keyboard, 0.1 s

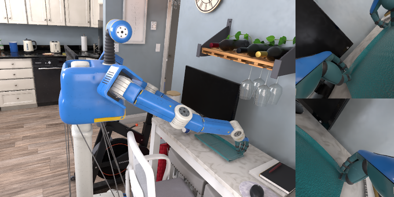R 601 712 1110, 9 99 5, 86 -10 50, 9, tips 15 36 124, 21 59 125, 4 61 125. L 471 709 1328, 36 93 11, -89 38 -26, 7, tips 16 -36 124, 21 -58 125, 4 -59 124. Base. Camera 1654, 2 35 94, 100 -6 0

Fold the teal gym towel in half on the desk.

R> r2 z20 index 0 -1 1 middle 0 -2 0 L> r1 z23 thumb 0 -1 1 index 0 4 0
